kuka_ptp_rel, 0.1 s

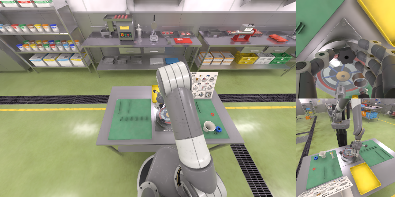R joints -48 45 -21 102 13 44 24, 531 291 116, 1 0 -100, 93 -38 1, 50, tips 0 -38 176, 30 35 178, 0 36 178, -30 35 178. Torso joints 906. Base. Camera 8 188 911, 55 25 -80, 41 -91 0

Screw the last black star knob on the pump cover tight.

PTP_REL {A1 1.90, A2 -0.38, A3 2.46, A4 0.04, A5 -2.83, A6 -0.42, A7 -9.06}
GRIP(50.4)
